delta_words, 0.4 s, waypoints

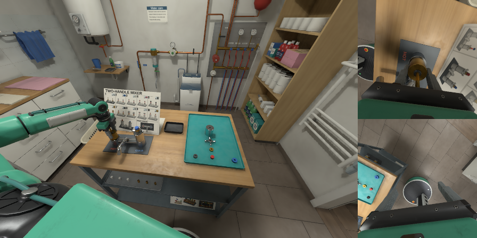R 522 328 113, 0 100 0, 57 0 -82, 110. L -414 552 509, 0 100 0, 3 0 100, 46. Base. Camera 1469, 0 65 76, 100 0 0

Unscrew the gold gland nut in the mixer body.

R left 1 up 1 near 1 L left 2 up 2 ccw 35 close 5 B500500500
